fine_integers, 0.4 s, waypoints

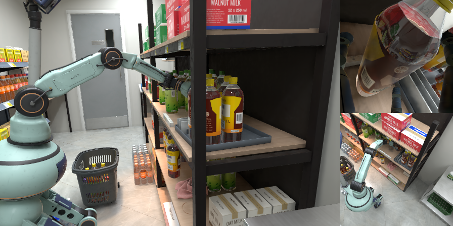R 766 43 1013, 69 -66 -31, -69 -72 1, 142, tips 0 -82 146, 71 41 147, -71 41 147. Base. Camera 292 -1009 1204, 24 94 -24, 97 -26 -4
76557,4289,101252,20794,-8290,15041,14210,0,-8202,14639,7068,4078,14687,-7072,4103,14679,0,0,0

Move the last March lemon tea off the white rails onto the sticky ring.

77352,3519,101235,20898,-8254,15086,14210,0,-8282,14641,7161,4164,14599,-7041,4076,14700,47,-34,-4
